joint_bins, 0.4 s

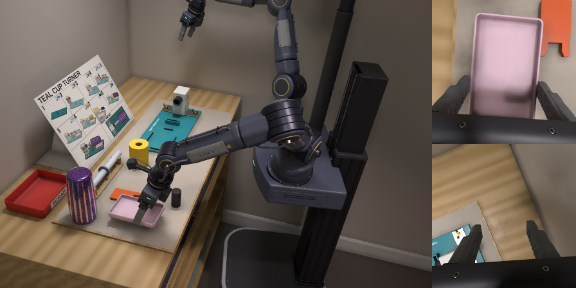R joints 39 18 36 72 -38 73 23, 518 -442 302, 30 -16 -94, -47 -88 0, 60. L joints 57 35 41 94 -45 40 -10, 515 416 59, 34 -7 -94, -19 -98 0, 90. Torso joints 530. Base. Camera 314 1292 892, 1 -84 -55, -99 -7 9

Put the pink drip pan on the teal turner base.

128 128 128 128 128 127 128 140 148 90 165 162 151 148 96 186 129 128 128 128
